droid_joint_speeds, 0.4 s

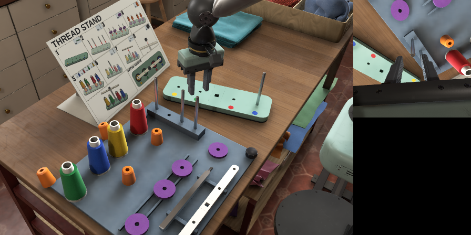R joints -34 29 5 89 -3 63 70, 476 338 191, 0 0 -100, 50 87 0, 34. Torso joints 480. Base. Camera 97 969 762, 43 -60 -68, -81 -59 1

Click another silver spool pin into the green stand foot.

[0.00, 0.05, 0.00, 0.05, 0.00, -0.11, 0.00, 0.69, 0.000, 0.000, 0.000, 0.000]
